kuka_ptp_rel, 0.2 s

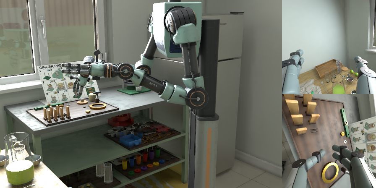R joints 13 11 91 -13 -80 69, 576 -403 150, 39 -41 -83, 24 -82 52, 16, tips 0 -17 145, 12 16 146, -12 16 147. L joints -14 8 132 -3 -23 91, 548 250 419, 100 -2 8, -1 -98 -18, 126, tips 0 75 145, 12 -74 147, -12 -74 147. Torso joints 897. Base. Camera 404 1561 650, -11 -96 -26, -99 12 -1

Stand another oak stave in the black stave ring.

R: PTP_REL {A1 2.88, A2 -4.11, A3 -4.51, A4 -5.52, A5 0.44, A6 19.97}
L: PTP_REL {A1 -0.07, A2 -0.28, A3 0.14, A4 0.21, A5 -0.03, A6 -0.49}
